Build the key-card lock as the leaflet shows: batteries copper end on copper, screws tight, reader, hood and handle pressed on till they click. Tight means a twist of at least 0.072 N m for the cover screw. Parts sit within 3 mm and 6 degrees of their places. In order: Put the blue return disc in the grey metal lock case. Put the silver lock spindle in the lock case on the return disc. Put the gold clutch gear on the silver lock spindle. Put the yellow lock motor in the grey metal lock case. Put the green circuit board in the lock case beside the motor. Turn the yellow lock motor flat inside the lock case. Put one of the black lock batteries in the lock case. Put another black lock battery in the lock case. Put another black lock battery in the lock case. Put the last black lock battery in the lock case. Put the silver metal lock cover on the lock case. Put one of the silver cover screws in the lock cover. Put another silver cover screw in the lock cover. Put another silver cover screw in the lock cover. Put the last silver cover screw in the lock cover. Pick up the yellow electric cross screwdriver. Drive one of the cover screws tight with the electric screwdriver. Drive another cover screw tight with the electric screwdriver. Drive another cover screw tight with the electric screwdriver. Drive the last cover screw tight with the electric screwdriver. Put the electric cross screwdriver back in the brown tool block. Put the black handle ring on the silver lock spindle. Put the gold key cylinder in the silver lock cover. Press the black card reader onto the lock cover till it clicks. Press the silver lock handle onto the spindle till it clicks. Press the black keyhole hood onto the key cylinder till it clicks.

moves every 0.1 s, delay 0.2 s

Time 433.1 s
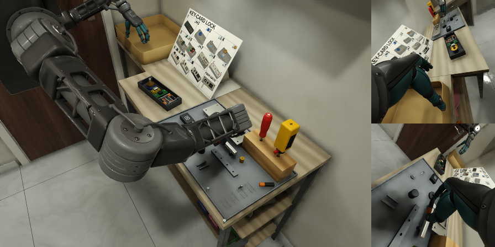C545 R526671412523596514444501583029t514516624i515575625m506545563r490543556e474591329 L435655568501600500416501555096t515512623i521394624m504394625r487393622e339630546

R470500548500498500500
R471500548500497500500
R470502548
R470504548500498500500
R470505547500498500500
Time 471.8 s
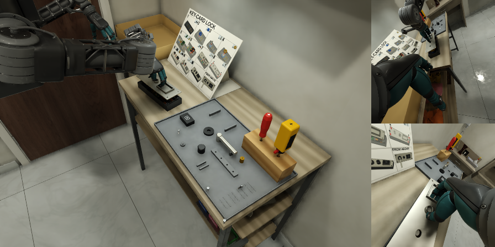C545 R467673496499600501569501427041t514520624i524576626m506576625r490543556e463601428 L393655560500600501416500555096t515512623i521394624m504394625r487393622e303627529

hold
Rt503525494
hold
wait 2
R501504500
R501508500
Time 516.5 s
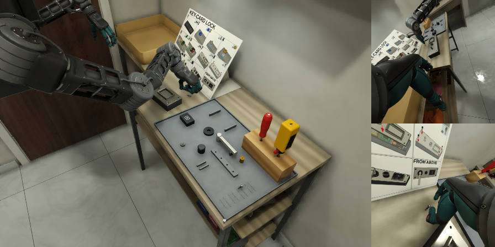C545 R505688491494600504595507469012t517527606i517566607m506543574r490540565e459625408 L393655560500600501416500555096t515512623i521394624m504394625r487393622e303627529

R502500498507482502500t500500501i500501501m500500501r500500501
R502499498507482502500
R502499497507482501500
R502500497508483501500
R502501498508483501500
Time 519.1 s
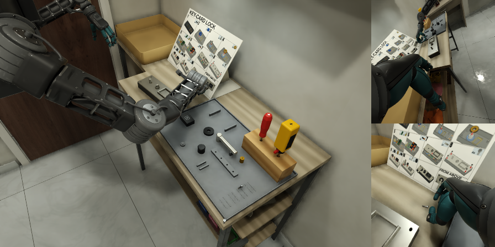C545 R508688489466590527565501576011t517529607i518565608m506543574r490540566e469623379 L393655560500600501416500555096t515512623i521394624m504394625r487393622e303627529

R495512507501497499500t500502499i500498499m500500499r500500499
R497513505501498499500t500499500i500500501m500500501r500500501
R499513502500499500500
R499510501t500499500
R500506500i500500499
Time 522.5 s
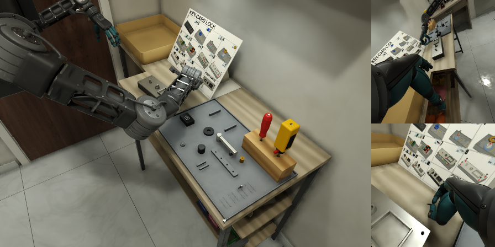C545 R499681494474595518555499584000t518535606i519554608m506544568r490541560e472619380 L404656558510599495413511548096t515512623i521394624m504394625r487393622e309633527

R466480513492489486500m500500499 L546514487494490486500
R467489512493490485500t500504498i501496498r500500499 L546518487495490486500
R467496511493490484500m500501498r500501498e500497517 L545520487495490486500
R466500511494489484500e499498519 L544523487496490487500
R467500512495489484500i500496498 L541523488497491488500
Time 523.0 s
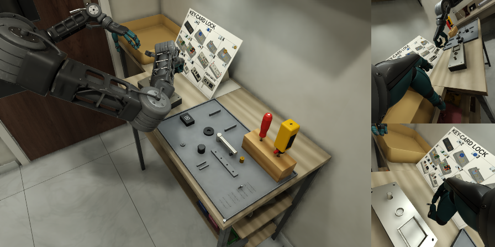C545 R482669500502600500537499593000t518535606i519554608m506544567r490542559e473616387 L432664550537592488412539528096t515512623i521394624m504394625r487393622e322643516

R467501511495489484500t500503499 L526515492498494492500
R467501511496490484500i500497499m500499501r500499501 L509506497
R466504512497490484500r500499502 L500501501501499499500
R466508511497490483500i501497498m500500502
R467511510498489483500
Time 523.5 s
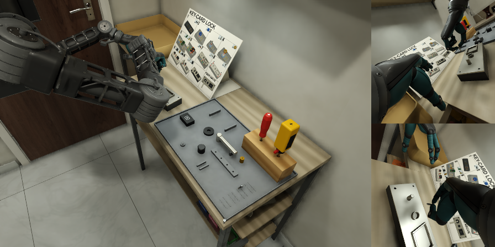C545 R467669506529596495520499598000t518535607i519554609m507544566r490542559e470618397 L444670547548587488415550519096t515512623i521394624m504394625r487393622e329648508

R468514510499489483500e488505521
R470517510499490484500e487505520
R474517508499492486500e486507518
R484515504499495492500e490506510
R494511501
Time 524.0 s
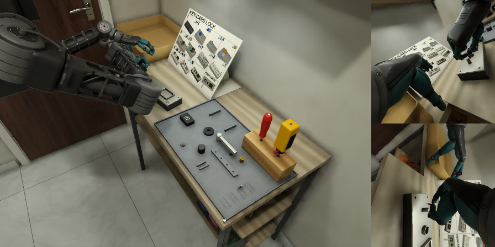C545 R450677512559581501500500600000t518535607i519554608m507544568r490541560e464621408 L444670547548587489415550519096t515512623i521394624m504394625r487393622e329648508

R500506500
R501503500
hold
hold
hold
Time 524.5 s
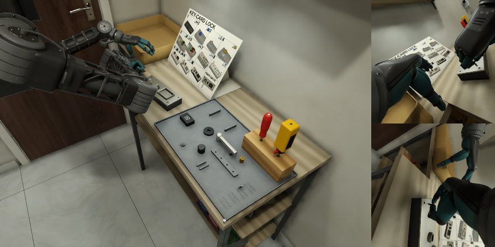C545 R449680512560580501498500600000t518535607i519554608m507544568r490541560e462622408 L444670547548587489415550519096t515512623i521394624m504394625r487393622e328648508

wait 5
R500499500
hold
hold
hold
R499501500500500499500
R498501500500500498500
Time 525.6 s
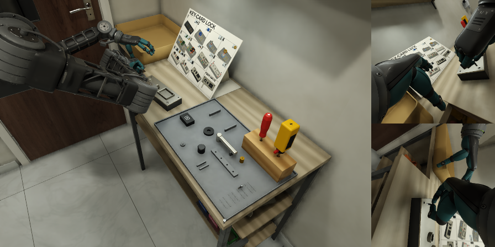C545 R449680512560580501498500600000t518535607i519554608m507544568r490541560e462622408 L444670547548587489415550519096t515512623i521394624m504394625r487393622e328648508

R496502501500500498500
R496502501500500498500
R497501500500500498500
hold
hold
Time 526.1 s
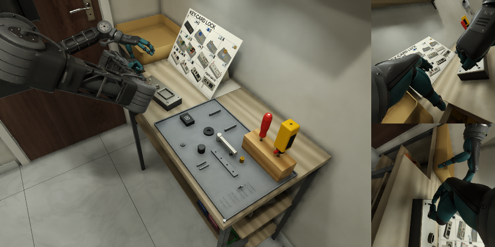C545 R448680512563577501498500600000t518535607i519554608m507544568r490541560e461623410 L444670547548587489415550519096t515512623i521394624m504394625r487393622e328648508

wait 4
R500502500
R500504500500500499500
R498504500500500495500
R497503500499500490500
R496502501499500488500
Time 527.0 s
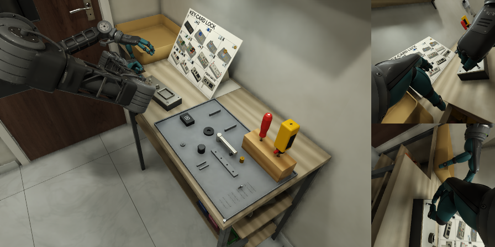C545 R448681512564577501498500600000t518535607i519554608m507544568r490541560e460623410 L444670547548587489415550519096t515512623i521394624m504394625r487393622e328648508

R497502501499500488500
R498503500499500491500
R499504500499500495500
hold
R500501500500500499500
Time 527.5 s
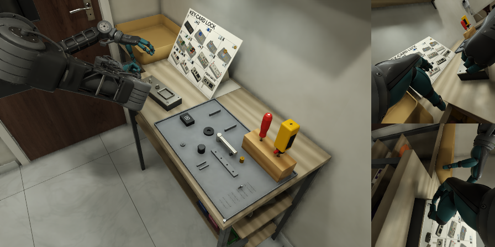C545 R447682512577564500498503600000t518535607i519554608m507544568r490541560e456624414 L444670547548587489415550519096t515512623i521394624m504394625r487393622e328648508

hold
hold
hold
Rt500501499i500498499
Rt501500500i500499500
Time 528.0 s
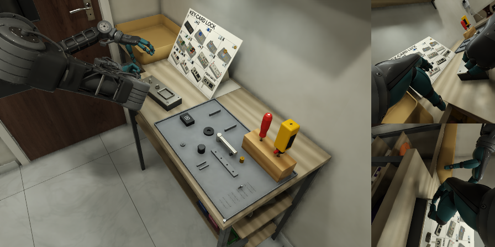C545 R447683512578563499498503600000t518535607i519554608m507544568r490541560e456625414 L444670547548587489415550519096t515512623i521394624m504394625r487393622e328648508

Rt500498500i500502500
Rt500495501i500505500
Rt499492500i499511500m500500502r500500502
Rt500496500m500499504r500499504
Rt500499499i499505499m500499504r500499504
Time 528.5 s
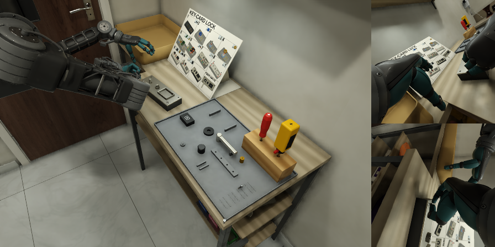C545 R447683512578563500498503600004t518532607i519558608m507544568r490541560e456625414 L444670547548587489415550519096t515512623i521394624m504394625r487393622e328648508

Rm500500503r500499503
R500494500m500500502r500500502
R500484500m500500502e507493501
R500480500r500500501
R500485500
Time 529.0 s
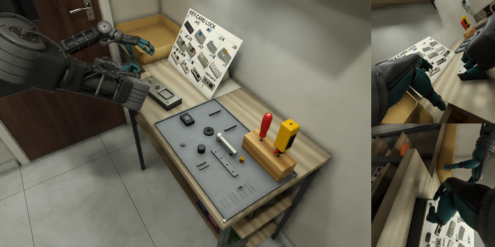C545 R447680512578563500498503600010t518529606i518565608m507543574r490540565e457623414 L444670547548587489415550519096t515512623i521394624m504394625r487393622e328648508

R500491500
hold
hold
hold
hold
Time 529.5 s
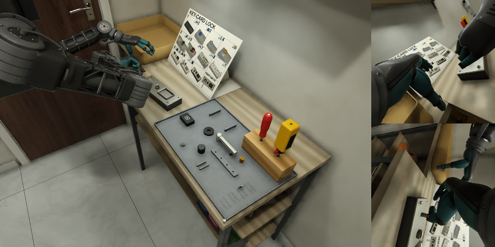C545 R447675512578563500498503600010t518529606i518565608m507543574r490540566e459622415 L444670547548587489415550519096t515512623i521394624m504394625r487393622e328648508

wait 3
R513497481500504503500t499495500i499505500
R527495462501508506500e523497465
R535495451501510508500e526495455
R534494452501510508500e523494454
R532495454501510508500e519493453
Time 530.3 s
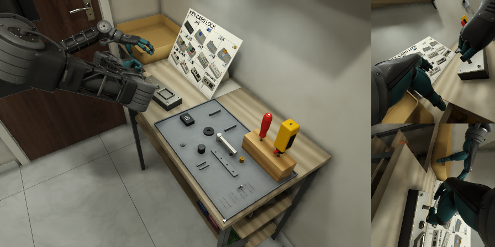C545 R454674502574567495505502600016t517525606i517569608m506543574r490540566e466621403 L444670547548587489415550519096t515512623i521394624m504394625r487393622e328648508

R533495454501510507500e516492452 L499500501
R534496452501510507500e514489451
R533497452501510507500
R533497453502510507500
R533498453502510507500
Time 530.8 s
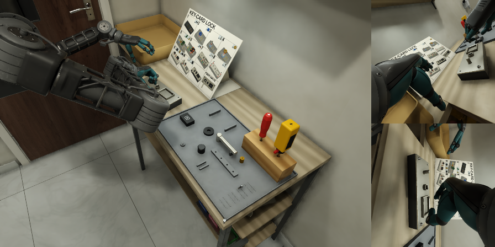C545 R472671474561577484524501597017t517524606i517570608m506543574r490540566e474616377 L444670547548587489415550519096t515512623i521394624m504394625r487393622e328648508

R533499453502510507500e502480451
R533499453502510507500e500477453
R534500453503510507500e496477453
R534501452503510507500e493477454
R533501452503510507500e490476457
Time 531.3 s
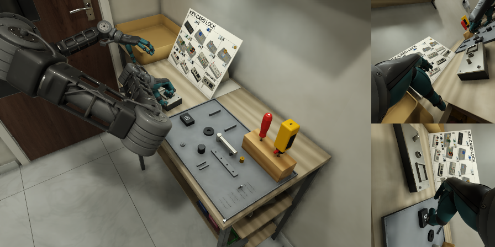C545 R489671449547585478541501591017t517524606i517570608m506543574r490540566e474606350 L444670547548587489415550519096t515512623i521394624m504394625r487393622e328648508

R533502453504510506500e488475460
R533503452504510506500
R533505452504510506500
R533505452504510506500
R533505452505510506500
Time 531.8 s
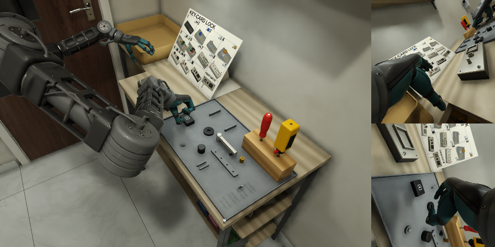C545 R505672426534591477555501583017t517524606i517570608m506543574r490540566e468593330 L444670547548587489415550519096t515512623i521394624m504394625r487393622e328648508

R534505452505510506500
R533506452505509506500
R533507452505509505500
R533508452505510505500
R533508452506510505500
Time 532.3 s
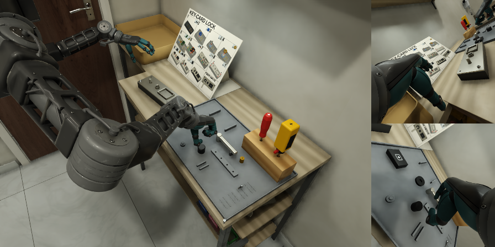C545 R521675400520596480569500573017t517524606i517570608m506543574r490540566e461584319 L444670547548587489415550519096t515512623i521394624m504394625r487393622e328648508

R533509452506510504500
R533509451506510504500
R531509453505509504500
R525507463504507503500
R518505475503505502500
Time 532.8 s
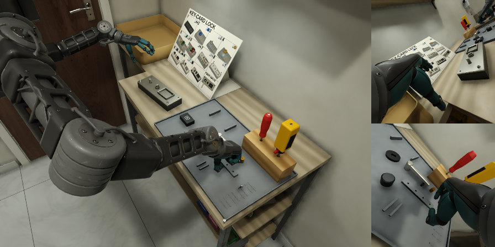C545 R540680373508599489582500558017t517524606i517570608m506543574r490540566e459581317 L444670547548587489415550519096t515512623i521394624m504394625r487393622e328648508

R510503486502503502500
R505502492501502501500
R503501496
hold
hold
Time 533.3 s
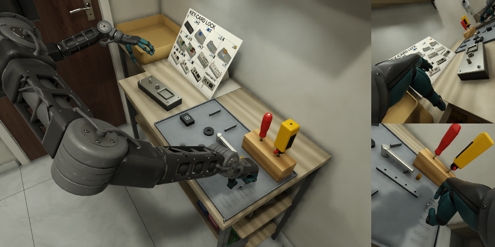C545 R545682365505600492585500553017t517524606i517570608m506543574r490540566e459582318 L444670547548587489415550519096t515512623i521394624m504394625r487393622e328648508

hold
hold
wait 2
R501508501
R502516501500499500500
R502519502
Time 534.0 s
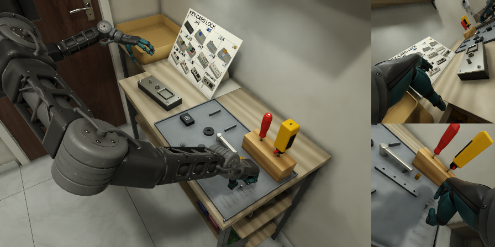C545 R546683365505600492585500553017t517524606i517570608m506543574r490540566e460583318 L444670547548587489415550519096t515512623i521394624m504394625r487393622e328648508

R503518501
R502515500e506506507
R501512500e505504506
R501508500
R500506500
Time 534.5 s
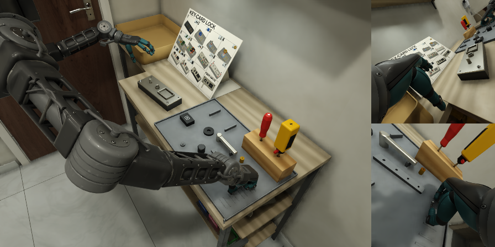C545 R547691365505600492584500554017t517524606i517570608m506543574r490540566e463587322 L444670547548587489415550519096t515512623i521394624m504394625r487393622e328648508

hold
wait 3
Rt500505500i500497501
Ri500496501
hold
Ri500496501
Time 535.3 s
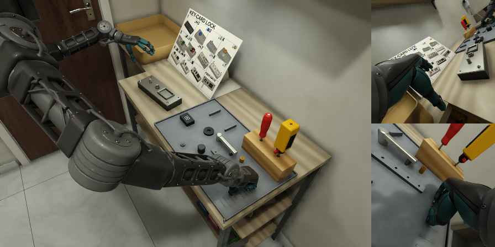C545 R547692366506600492584499554013t517527606i517567607m507543574r490540566e463588322 L444670547548587489415550519096t515512623i521394624m504394625r487393622e328648508

Rt500502500i500496501
Ri500496500
R498502498t501503500i501495500
R498500498t501503500
R498498499t500500499i500499500
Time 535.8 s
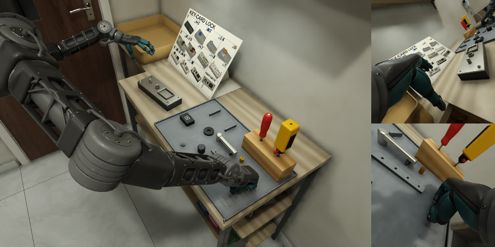C545 R547692366506600492584499554007t517530606i518562607m507543574r490540566e463588322 L444670547548587489415550519096t515512623i521394624m504394625r487393622e328648508

R499497500t500501499i500498499m500500497r500500497
R500496500i500499499
Rt500503499i500498499m500500497r500500497
R500498500m500500497r500501498
Rr500501498
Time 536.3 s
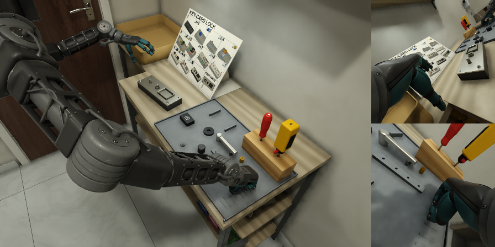C545 R547691365505600492584500554006t518531607i518561608m507543571r490540563e463587322 L444670547548587489415550519096t515512623i521394624m504394625r487393622e328648508

Rm500500498
hold
hold
hold
R494489507500501500500
R488478515500504500500
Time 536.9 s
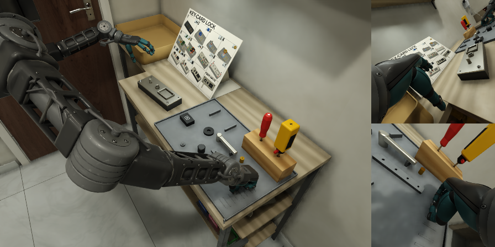C545 R546691365505600492584500554006t518531607i518561608m507544568r490541561e463587322 L444670547548587489415550519096t515512623i521394624m504394625r487393622e328648508

R480479526500507500500
R473487535500509500500
R469491541500510500500
R469493540500511500500
R470495540500511500500i501497499r500500499
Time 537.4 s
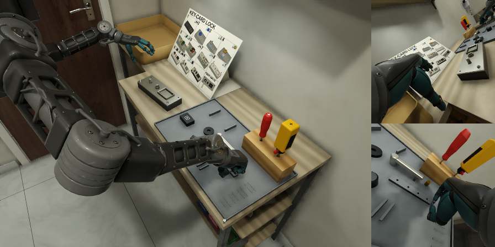C545 R535682380504600491590500543006t517531607i518561608m507544568r490541561e460584318 L444670547548587489415550519096t515512623i521394624m504394625r487393622e328648508

R470497540501511500500i501496499m500500499
R469500541500511500500t500503498e511513514
R469503541500511500500i500496498m500501498r500501499
R470505541500511500500
R469507539500511500500
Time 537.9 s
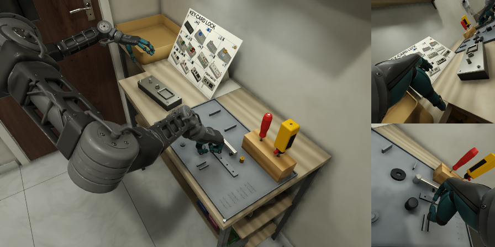C545 R518682403503600491598499522006t518531607i518561608m507544567r490542560e464590324 L444670547548587489415550519096t515512623i521394624m504394625r487393622e328648508

R470509539500511500500
R471511538500510500500
R476514533500508500500t500502499i501497499
R481515525500506500500m500499501
R490513513r500499501
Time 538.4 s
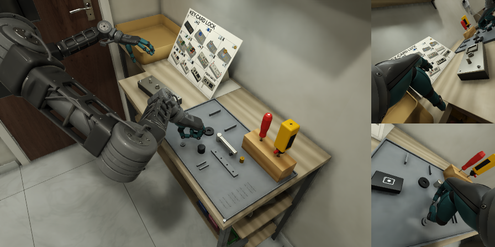C545 R504687421502600491600499505007t518531607i518561608m507545566r490542559e469605339 L444670547548587489415550519096t515512623i521394624m504394625r487393622e328648508

R497511504
R500507499
R500503499500500500500e502498502
R500500500
hold
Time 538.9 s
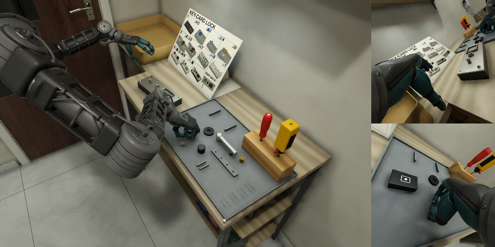C545 R501692424501600491600499503006t518531607i518561608m507544567r490541560e469609343 L444670547548587489415550519096t515512623i521394624m504394625r487393622e328648508

hold
hold
hold
R500502500500501501500
R500505500499501501500
hold
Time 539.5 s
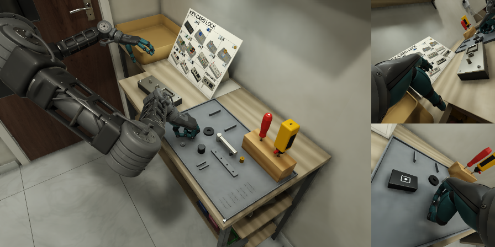C545 R501692424501600491600499502006t518531607i518561608m507544567r490541560e469609343 L444670547548587489415550519096t515512623i521394624m504394625r487393622e328648508

R500503500r500500499
hold
hold
Rt500501500i500499500r500500501
Rt500499500i500501500r500500501
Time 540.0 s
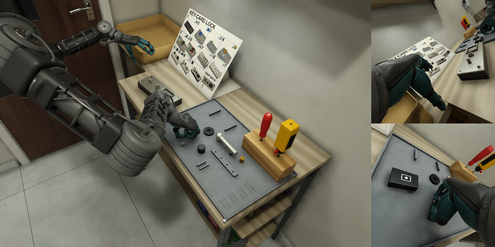C545 R501693424500600490600500502006t517531607i518561608m507544567r490541559e469609344 L444670547548587489415550519096t515512623i521394624m504394625r487393622e328648508

Rt500496500i500504500
Rt500494500i500506500
Rt500494501i499509500m500500503r500499503
R500500500t499497500i498508500m500500505r500499504
Ri498507500m500500505r500500504
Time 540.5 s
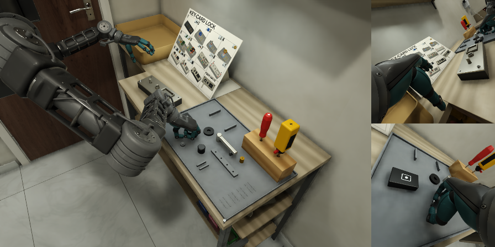C545 R501693424500600490600500502014t517525607i518567607m507543568r490541561e469609344 L444670547548587489415550519096t515512623i521394624m504394625r487393622e328648508

Ri498504500m500500504
Ri499501500r500500502
hold
Ri499499501
hold
R500498500t501504500i500496501
R500491500501497501500i501495500
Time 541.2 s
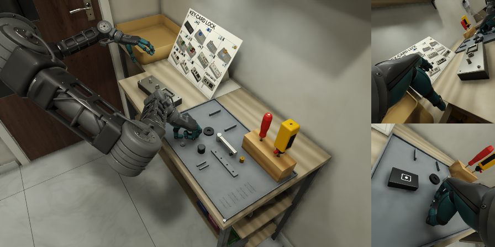C545 R501693424500600490600500502018t517524607i517572608m507543574r490540566e469609344 L444670547548587489415550519096t515512623i521394624m504394625r487393622e328648508

R500483500502493502500i501495500
R501485500504488504500i500496500
R501493500505485505500i500497500
R501499499505484505500t499498499i500498499
R501500500506483505500t500501498i501496498m500500499r500500499
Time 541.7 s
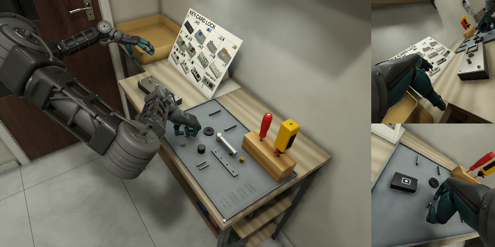C545 R502688424497600495598504517011t517528607i517565608m507543574r490540566e469604338 L444670547548587489415550519096t515512623i521394624m504394625r487393622e328648508

R501500500506483505500t500500499i500499499m499500500r499500500
R501500499505483505500t500503499i500497499m500500499r500500499
R501500499505484505500t500501501i499502501m500500501r500500501
R502499500506484505500
R501499501506483506500
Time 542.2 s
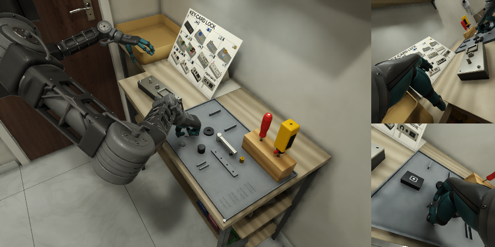C545 R502688424488599501588510547008t517530605i518562607m506543573r490540566e467598332 L444670547548587489415550519096t515512623i521394624m504394625r487393622e328648508

R502499500506483506500i500501500
R502499500506483505500
R502500499505484505500
R501500499505484505500
R502500500505483505500
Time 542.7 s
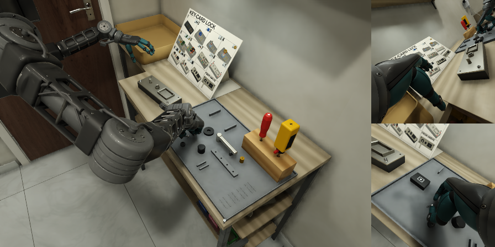C545 R502687424477597506568511572009t517530606i518565608m506543574r490540567e468593330 L444670547548587489415550519096t515512623i521394624m504394625r487393622e328648508

R502500500505483505500
R502499501506483505500
R501499502506483505500e504506508
R501500501506483505500
R502499501505483505500
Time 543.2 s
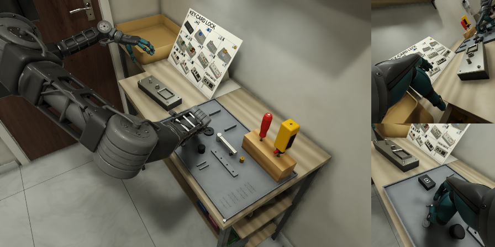C545 R503687425467594507543508590009t517530606i518565608m506543574r490540567e470594333 L444670547548587489415550519096t515512623i521394624m504394625r487393622e328648508

R501500501505483505500
R501502502505485504500
R500505501504488504500
R500507500502493503500
R500508500501497501500
